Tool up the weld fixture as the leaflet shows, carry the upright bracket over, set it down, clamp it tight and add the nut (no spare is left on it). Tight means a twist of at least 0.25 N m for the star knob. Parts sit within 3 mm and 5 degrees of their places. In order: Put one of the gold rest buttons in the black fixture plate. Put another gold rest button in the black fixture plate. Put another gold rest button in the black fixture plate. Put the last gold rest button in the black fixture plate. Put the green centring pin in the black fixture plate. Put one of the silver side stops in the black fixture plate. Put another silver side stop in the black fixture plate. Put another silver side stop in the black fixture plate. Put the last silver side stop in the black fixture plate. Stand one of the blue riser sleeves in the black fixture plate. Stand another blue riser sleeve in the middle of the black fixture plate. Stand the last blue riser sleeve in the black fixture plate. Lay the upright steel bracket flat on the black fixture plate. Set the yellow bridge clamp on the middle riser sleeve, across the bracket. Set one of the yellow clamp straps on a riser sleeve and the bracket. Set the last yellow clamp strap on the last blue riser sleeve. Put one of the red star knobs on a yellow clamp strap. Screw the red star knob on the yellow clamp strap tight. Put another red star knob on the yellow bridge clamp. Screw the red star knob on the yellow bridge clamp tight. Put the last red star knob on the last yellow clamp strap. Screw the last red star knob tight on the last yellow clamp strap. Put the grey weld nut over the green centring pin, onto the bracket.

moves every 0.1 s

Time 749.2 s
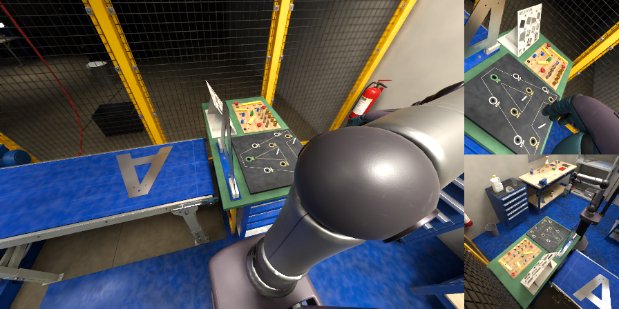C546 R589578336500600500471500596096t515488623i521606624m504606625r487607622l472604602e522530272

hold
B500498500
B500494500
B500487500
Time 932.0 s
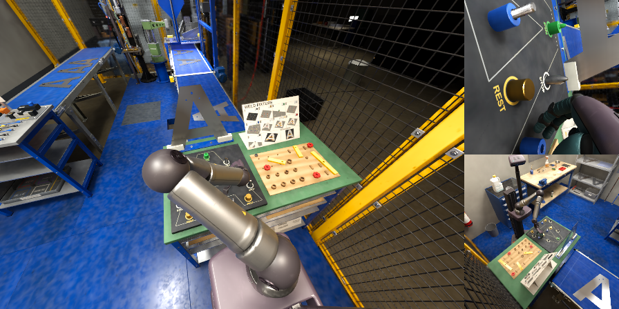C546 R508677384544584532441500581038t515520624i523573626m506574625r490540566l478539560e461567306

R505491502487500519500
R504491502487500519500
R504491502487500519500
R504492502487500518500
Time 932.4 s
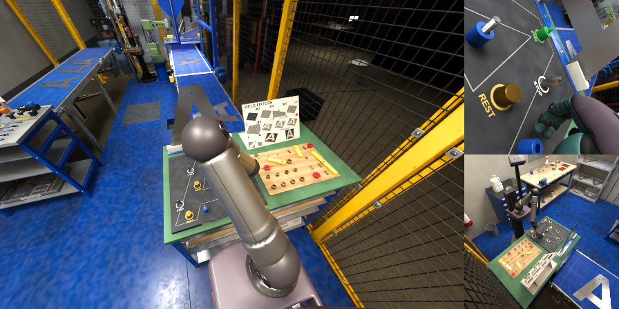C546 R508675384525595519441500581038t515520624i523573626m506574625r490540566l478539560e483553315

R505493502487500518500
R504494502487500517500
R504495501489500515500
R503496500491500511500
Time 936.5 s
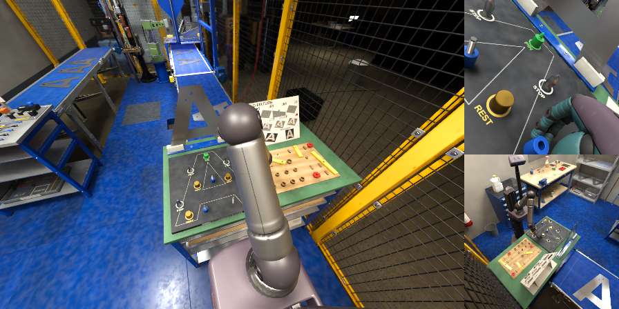C546 R508676384500600500441500581015t515531624i524561625m506561625r490542556l478542551e499551322

R500448496500498500500
R496446485500493500500
R493452472500487500500
R489468458500482500500
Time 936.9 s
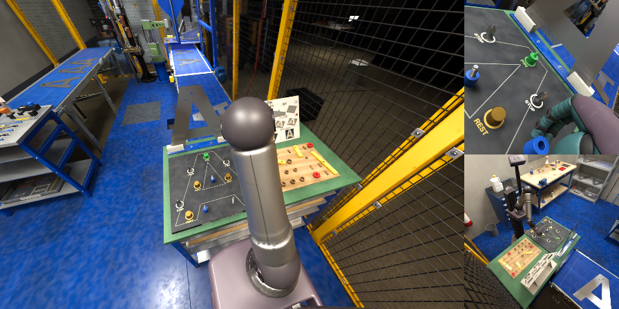C546 R507659381500600500436500577015t515531624i524561625m506561625r490542556l478542551e502542309

R487482451500478500500
R486492447500476500500
R485496446500475500500
R485498445500475500500
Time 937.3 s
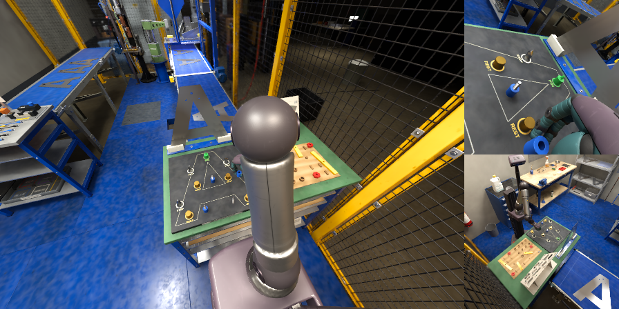C546 R502654364500600501419500558015t515531624i524561625m506561625r490542556l478542551e507536297

R485499445499475500500
R486504447499476501500
R487511451499478501500
R490521464499484500500t504520493i497487495r499501500
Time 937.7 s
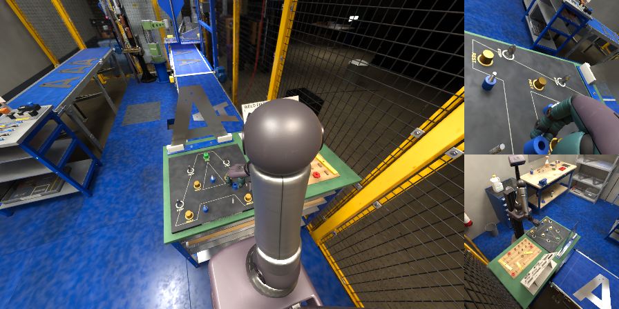C546 R497655347500600500406500534015t515531624i524561625m506561625r490542556l478542551e510534291

R494526479500491500500
R498521491500496500500
hold
hold
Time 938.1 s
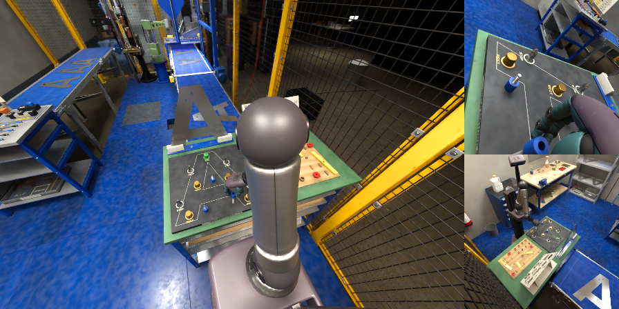C546 R496662342500600500404500527015t515531624i523561625m506561625r490543556l478542551e508535296

hold
hold
hold
R501503500
R500507500
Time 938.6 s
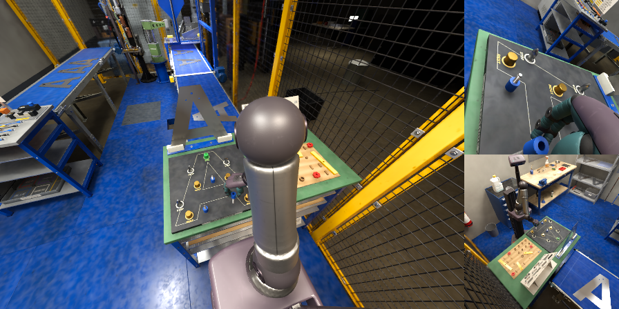C546 R496663342500600500404500526015t515531624i523561625m506561625r490543556l478542551e508536297

R500510500
R500510500e491507513
R501507500
hold
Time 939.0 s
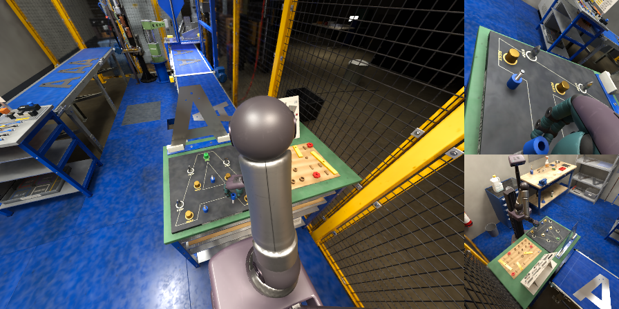C546 R496665342500600500404500526015t515531624i523561625m506561625r490543556l478542551e505537300

R501501499
hold
hold
hold
R501509499
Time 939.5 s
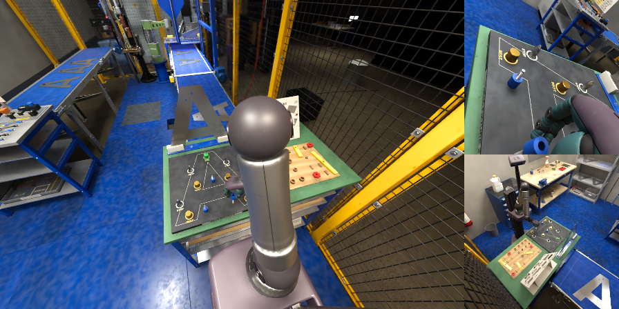C546 R496666342500600500404500526015t515531624i523561625m506561625r490543556l478542551e505538301

R501519499
R501527499
R501529499
R501524500
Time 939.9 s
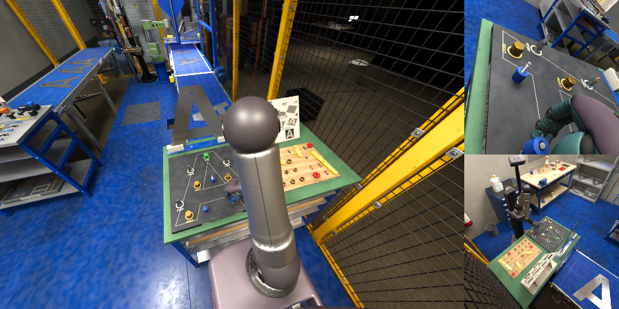C546 R496672342500600500404500526015t515531624i523561625m506561625r490543556l478542551e502542309

R501518499
R501511499t502520493i498487496m500492497
hold
hold
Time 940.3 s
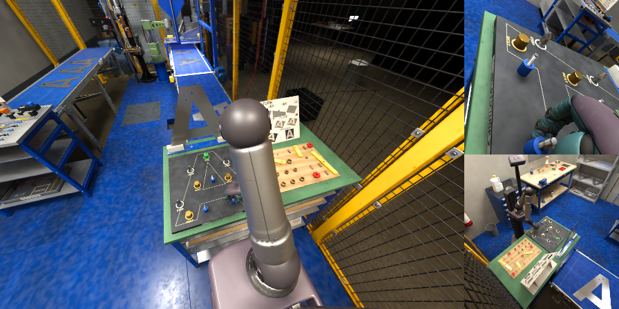C546 R496678342500600500404500526015t515531624i524561626m506561625r490543556l478542551e501545315

hold
hold
Rt501510497i499494498m500495498
Rt500501500i500501500m500499500
Rt500498500i500502500m500502500
